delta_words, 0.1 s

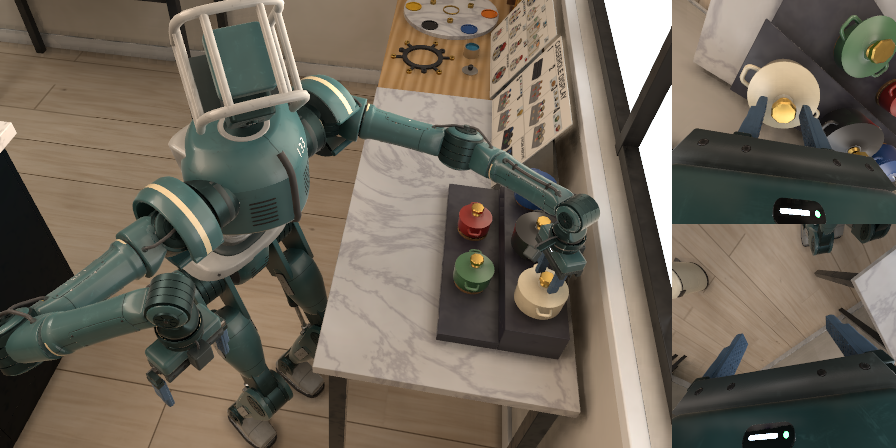R -223 891 459, 0 100 0, 63 0 78, 110. L 464 1031 754, 0 100 0, -23 0 97, 46. Base. Camera 1216, 1 75 66, 100 -1 0

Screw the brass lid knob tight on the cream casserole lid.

R right 0 L ccw 25 B500500500
